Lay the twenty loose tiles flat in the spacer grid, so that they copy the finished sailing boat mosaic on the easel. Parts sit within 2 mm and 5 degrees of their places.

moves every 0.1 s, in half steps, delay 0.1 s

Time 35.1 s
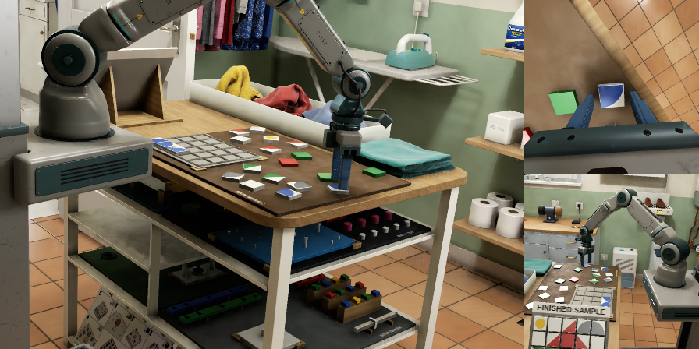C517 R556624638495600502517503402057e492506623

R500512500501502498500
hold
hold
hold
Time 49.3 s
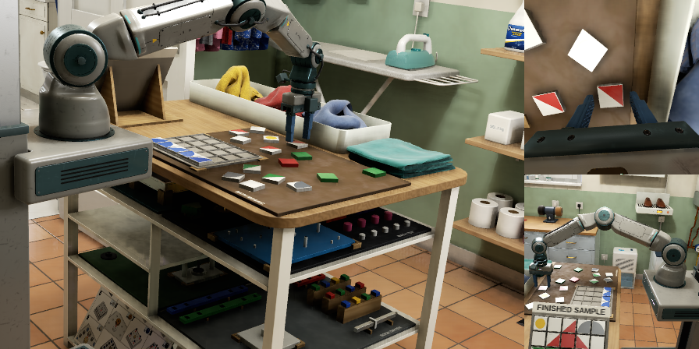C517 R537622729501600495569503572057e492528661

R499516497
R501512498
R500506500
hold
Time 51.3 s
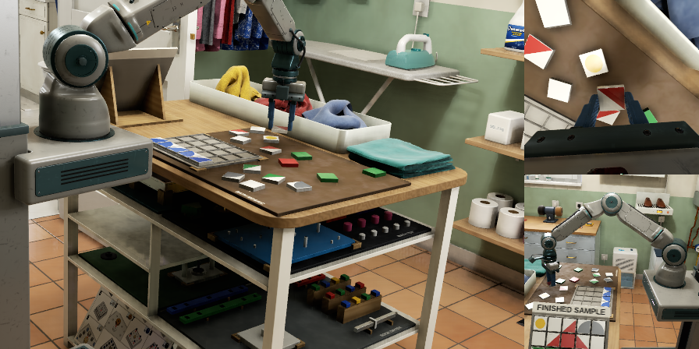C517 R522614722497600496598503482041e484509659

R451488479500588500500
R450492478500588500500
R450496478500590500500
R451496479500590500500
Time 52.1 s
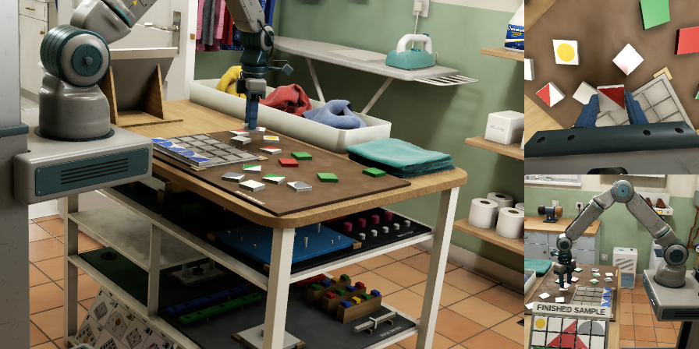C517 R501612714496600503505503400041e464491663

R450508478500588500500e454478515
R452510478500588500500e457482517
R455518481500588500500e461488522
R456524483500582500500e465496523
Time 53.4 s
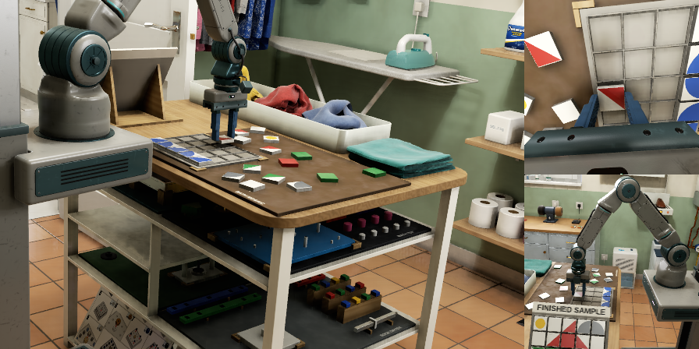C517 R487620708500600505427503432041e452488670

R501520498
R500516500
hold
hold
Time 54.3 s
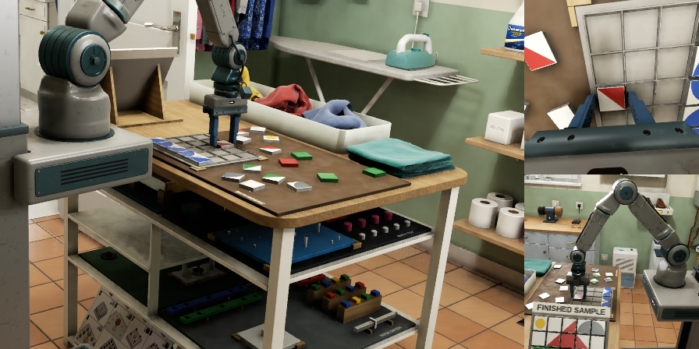C517 R487624708499600505426503433057e454490672

hold
R501494498500498500500
R504482498
R517468490501486498500
R540456476501466498500
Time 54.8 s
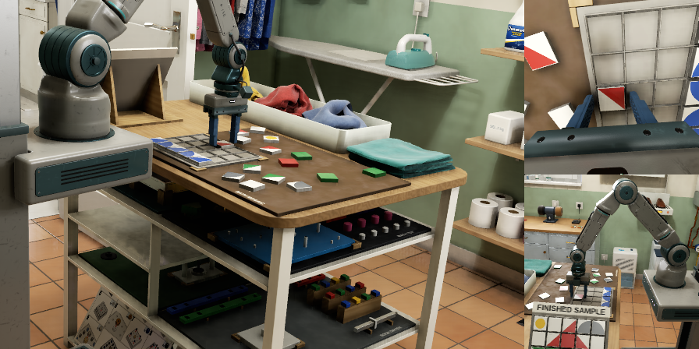C517 R487622708499600505427503432057e454489670

R562456462500448500500
R580464453499440502500
R588478448499438502500
R592490446500436500500
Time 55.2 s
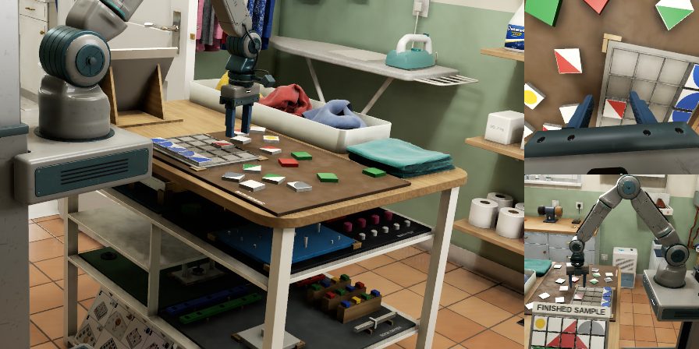C517 R498614701498600505451503413057e459486661

R592500446500436500500
R594510447500436500500
R588522448500438500500e567534451
R577534453500444500500e564540456
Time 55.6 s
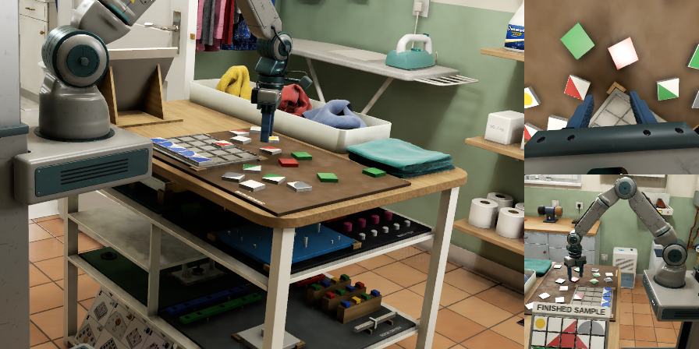C517 R519614689496600503500503400057e474492649

R555536465500458500500
R531534482500478500500
R512524493
hold
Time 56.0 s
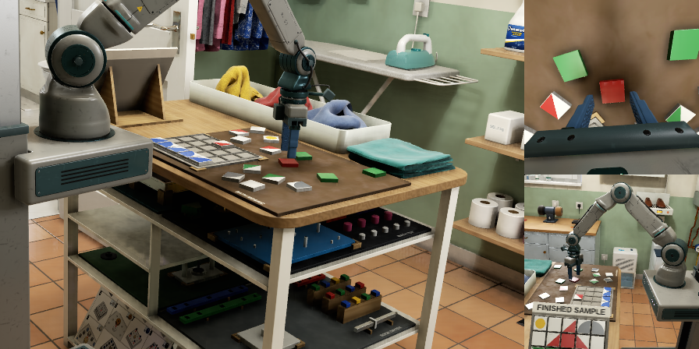C517 R529621682494600502524503403057e482498645

hold
hold
R500500500
R500504500
R500512500
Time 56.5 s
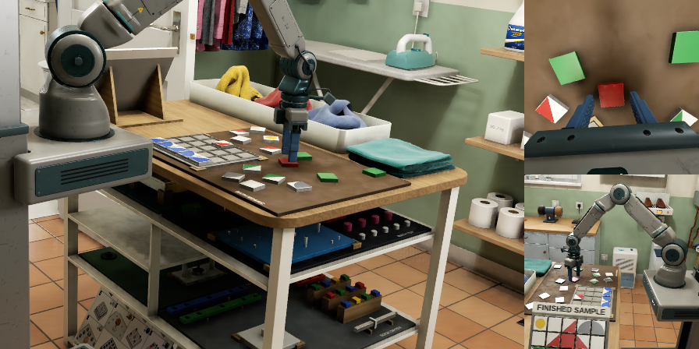C517 R529622682495600502524503403057e482498645

R500516500
R500514500501500498500
hold
R500502500
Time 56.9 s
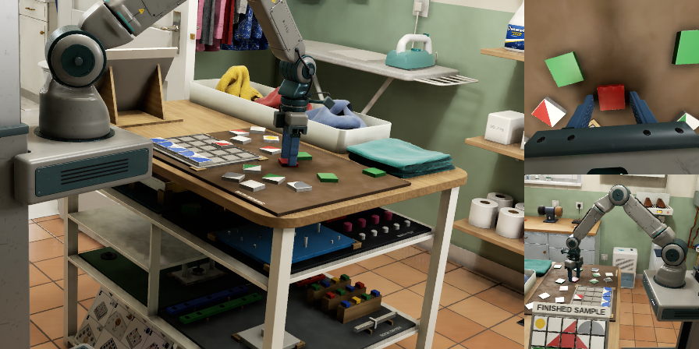C517 R529625682495600502524503403057e483499646

hold
hold
hold
R500500500500500500480
hold
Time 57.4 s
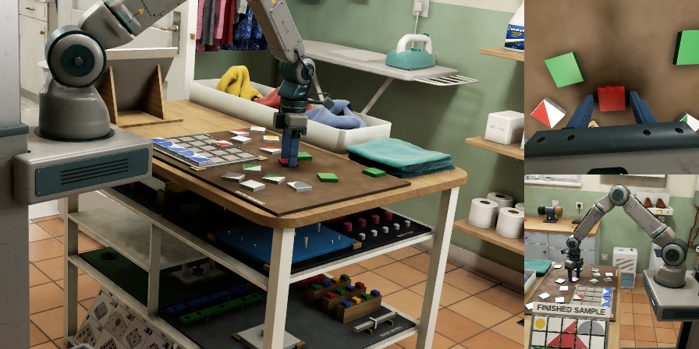C517 R529625682496600502524503403057e483499646

hold
hold
R497492501
R494480501499498502495
R478464507499492502500
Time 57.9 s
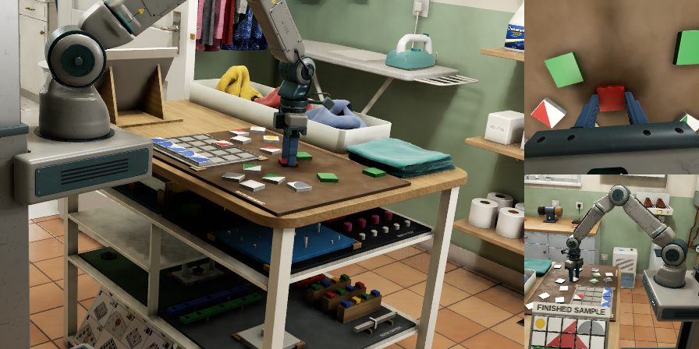C517 R529624682495600502524503403041e482498646

R453452516500484500500
R424448526500476500500
R403456533500472500500
R396470536500472500500
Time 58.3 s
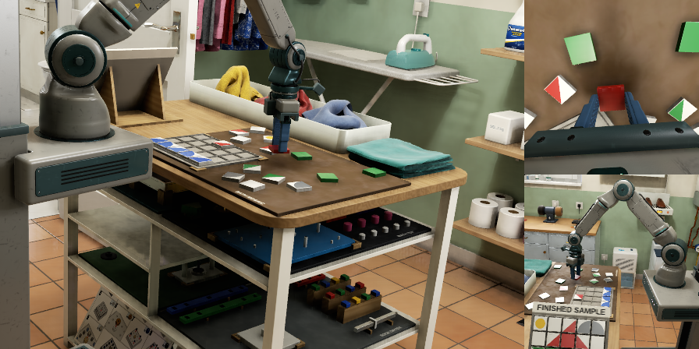C517 R518615686495600501536503407041e473489646

R392482538500472500500
R392492535499470502500
R392502535499470502500
R396514536499472502500e472490524
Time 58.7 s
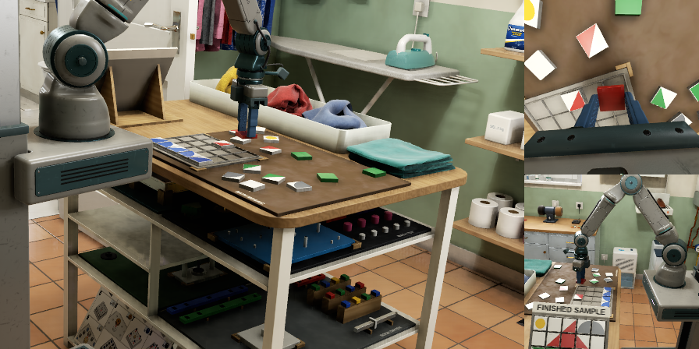C517 R498612692495600500552503415041e465484648

R406528533500474500500
R428536524500480500500
R458536513
R482526505
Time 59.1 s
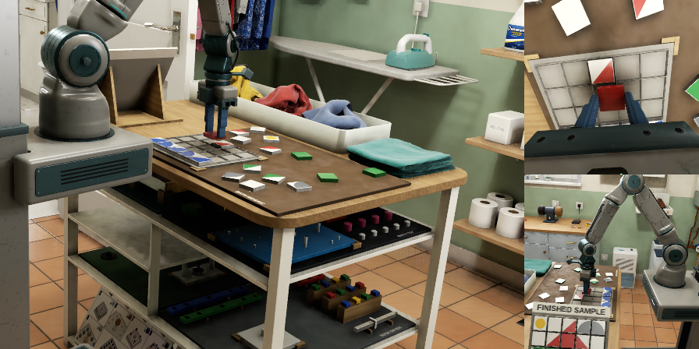C517 R478617699495600499567502426041e460484656

hold
R500502500
R500500500500498500500
hold
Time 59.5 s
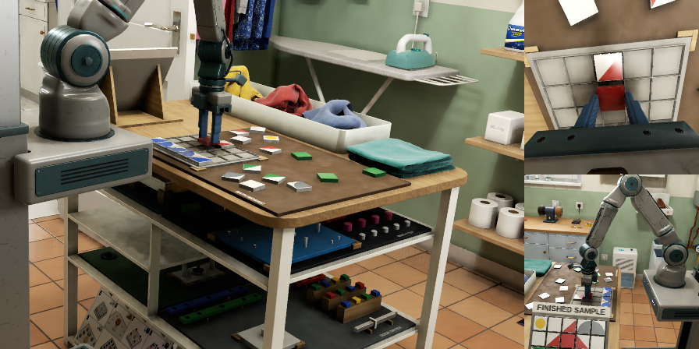C517 R477620699495600499567502426041e460485657

hold
R502508501502500501500
R502518501
R503520499
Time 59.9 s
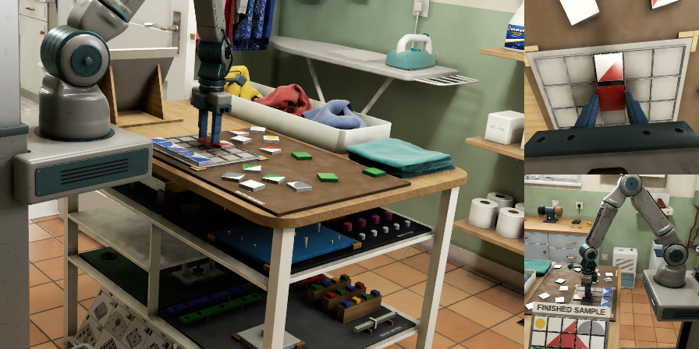C517 R477621700495600499568503427041e461486658

R501514498
R500506500
hold
hold
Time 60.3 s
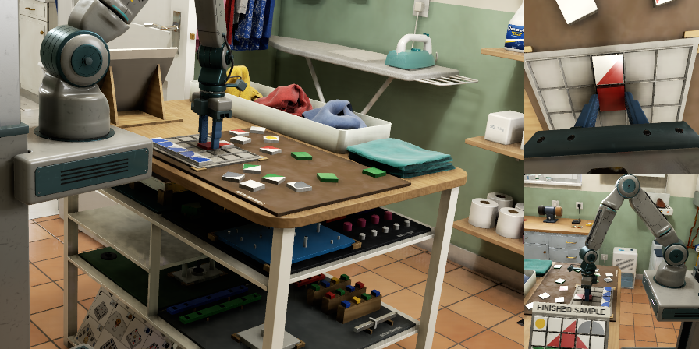C517 R478624699495600499568503427041e462487659

R500502500500500500516
hold
hold
hold
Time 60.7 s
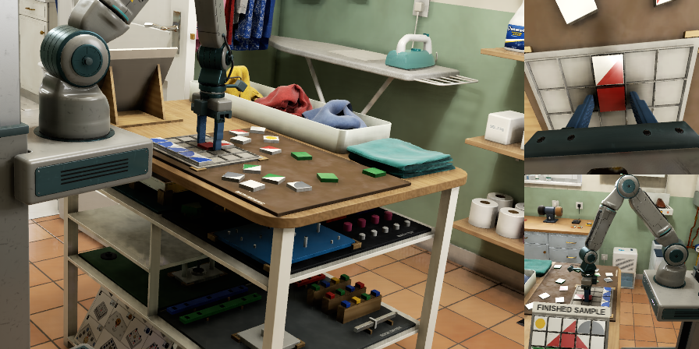C517 R478624699495600499568503427057e462487659

R500496500
R501486503
R505472511500504500500
R520456535500516500500
R535448562500528500500
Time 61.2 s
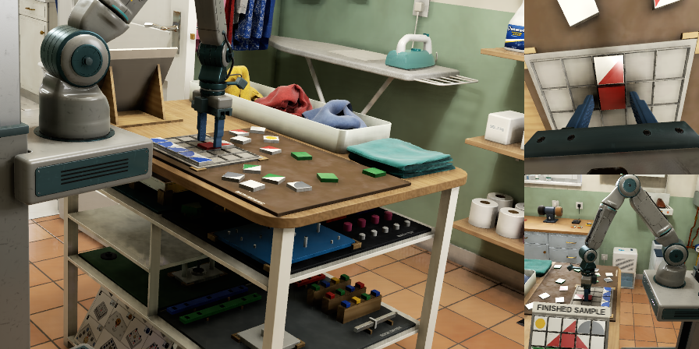C517 R478621700495600499567503426057e461486658

R546454586500536500500
R548468597500538500500
R552480602500540500500
R552490605500540500500
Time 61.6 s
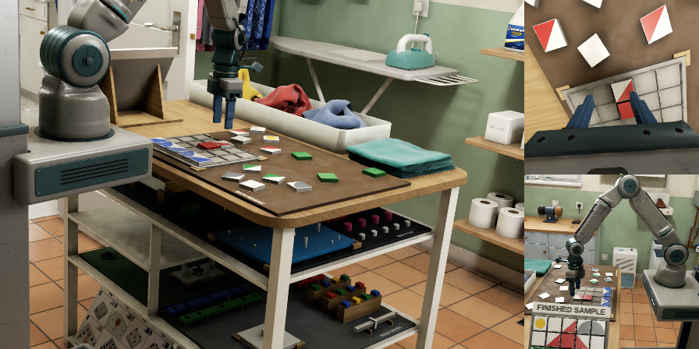C517 R487612719495600501546503411057e461490665

R554498606500540500500
R555506607501540498500e520574564
R556514606501540498500e521584565
R554522602501538498500
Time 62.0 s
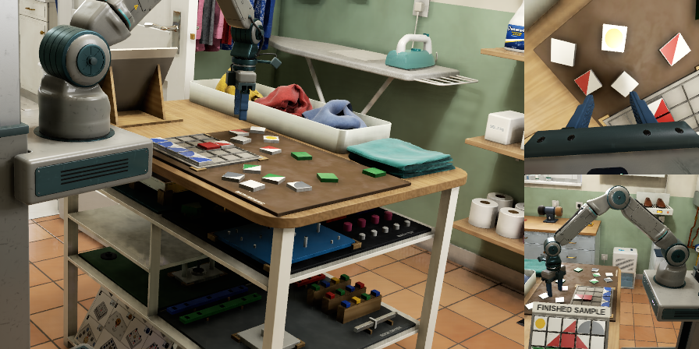C517 R499612740495600502519503402057e465505678

R550534594501536498500
R542544581501532498500
R529544553501520498500
R514538526
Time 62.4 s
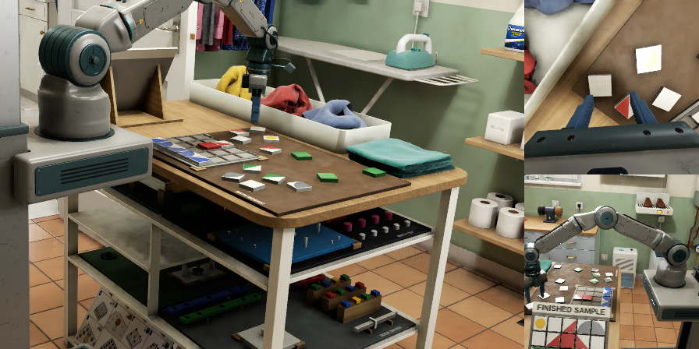C517 R508619759496600503495502400057e467525690

R504522508
hold
R502500501500500500500
hold
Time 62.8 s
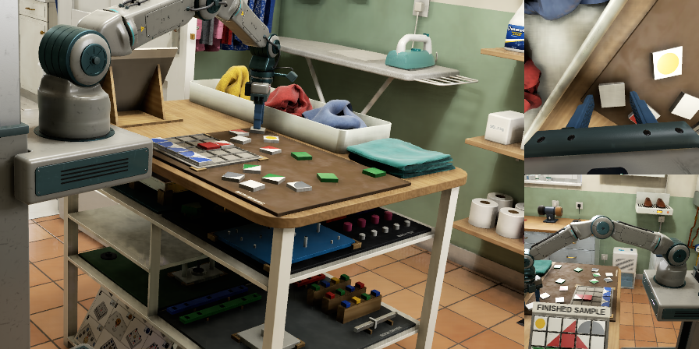C517 R509623761496600503494503400057e467528691

hold
R499508497502500501500
R501514496
R501514496
